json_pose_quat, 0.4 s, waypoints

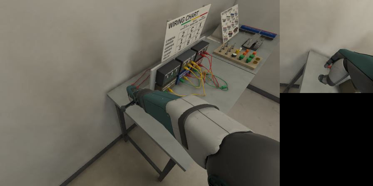R 214 614 142, 0 20 -98, 34 92 19, 16, tips 15 25 124, 15 69 125, 7 43 74. Base. Head 53 49. Camera -13 235 698, 40 52 -75, 79 -61 0
{"arm": {"position": [0.214, 0.614, 0.142], "rotation": [0.017, -0.170, -0.980, -0.101], "gripper": 0.016, "thumb": [0.015, 0.025, 0.124], "index": [0.015, 0.069, 0.125], "middle": [0.007, 0.043, 0.074]}, "base": [0.000, 0.000, 0.000], "head": [0.918, 0.849]}

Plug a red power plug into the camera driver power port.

{"arm": {"position": [0.253, 0.670, 0.119], "rotation": [-0.133, -0.011, -0.987, -0.085], "index": [0.015, 0.068, 0.125]}}
